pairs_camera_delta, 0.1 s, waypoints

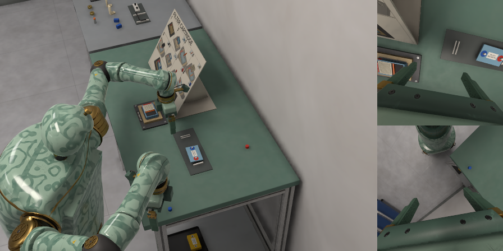R -88 262 1528, 5 71 70, 21 -69 69, 110. L -79 -18 1996, 4 71 71, 29 67 -69, 110. Base. Camera 1461, -5 -71 -70

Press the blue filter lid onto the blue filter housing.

R: position x=+1 y=+0 z=+0 rotation rx=+0.1 ry=+0.0 rz=+0.0 | L: position x=+17 y=+10 z=-10 rotation rx=-0.4 ry=-1.2 rz=-0.8 | base forward=+0 left=+0 turn_left=+0.0
